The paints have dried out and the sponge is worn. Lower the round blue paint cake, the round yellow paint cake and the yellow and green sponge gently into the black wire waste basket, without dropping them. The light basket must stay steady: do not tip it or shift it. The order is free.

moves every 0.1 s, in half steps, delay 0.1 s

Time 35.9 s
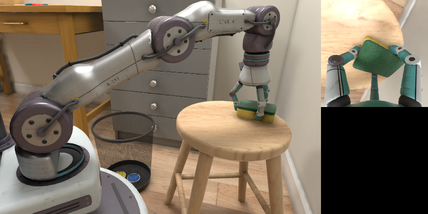C523 R566562391510599504587493452065t500462623i535520623m466520624e507514370

R490442499505500490500t500508498i489494498m511494498
R490440501505500490500t500513497i483490496m516491496
R490448501505500490500t500513497i483490496m516491496
R492464499502500494500t500513498m515491496
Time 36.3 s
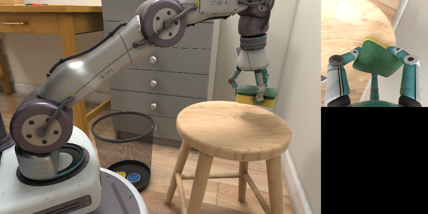C523 R564550392518598506587487451051t500468622i529517622m472516622e501505369

Rt500509499i490494498m511494498
Rt500506500i493496499m507496499
Rt500504500i495497500m505497500
Rt500503500i496498500m504498500
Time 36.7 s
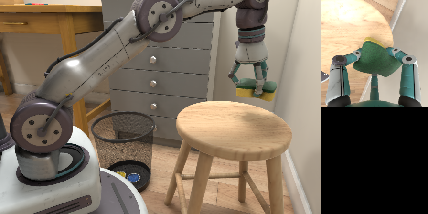C523 R564548392519598507586487451049t500470623i529517623m473516623e500504369

Rt500503499i496498499m504498499
Rt500503499i496498499m503498499
R496498502t500502499i496498499
R479498512502498500500i496498499m504498499
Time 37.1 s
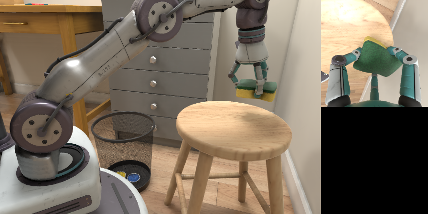C523 R564548392519598507586487451054t500468623i531518623m471517624e500504369

R458496523502496500500t500503500
R435496537502494502500i496498500m504498500
R418496548502494502500
R407496555502492504500m504498499
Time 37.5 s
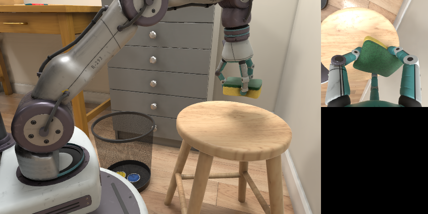C523 R554548397518598508588487454057t500467624i532519624m469518624e493496369

R403494556502492504500t500504499
R403494560502492504500i495497499
R403496560502492504500
R403496560502492504500
